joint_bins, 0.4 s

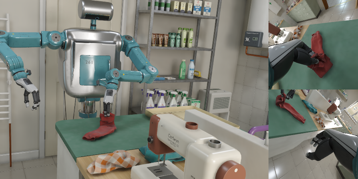R joints 27 90 -43 108 96 -36 -21, 407 -414 1002, 0 0 -100, 84 53 0, 35, tips 15 22 124, 21 72 126, 4 72 126. L joints 59 17 -81 101 31 -77 56, 426 -21 939, -9 5 -99, -89 44 11, 0, tips 16 -38 126, 22 -52 126, 5 -52 125. Torso joints 403. Base. Camera 1829 -558 1417, -88 43 -21, 43 90 7

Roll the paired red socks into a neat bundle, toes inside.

128 128 128 128 128 128 128 94 128 128 128 128 128 128 128 128 128 137 112 130 88 154 143 92 0 128 128 128 128 128 128 128 128 128 128 128 128 128
